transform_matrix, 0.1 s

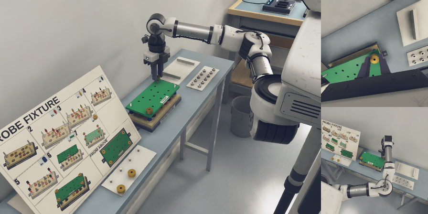R 736 -231 98, 0 0 -100, -18 -98 0, 25. Base. Camera 209 619 710, 41 -68 -61, -86 -51 -1
matrix: 0.984 -0.176 0.001 0.736 -0.176 -0.984 -0.001 -0.231 0.001 0.001 -1.000 0.098; gripper: 0.025
base: 0.000 0.000 0.000

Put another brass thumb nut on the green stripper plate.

matrix: 0.984 -0.176 0.001 0.736 -0.176 -0.984 -0.001 -0.231 0.001 0.001 -1.000 0.096; gripper: 0.000
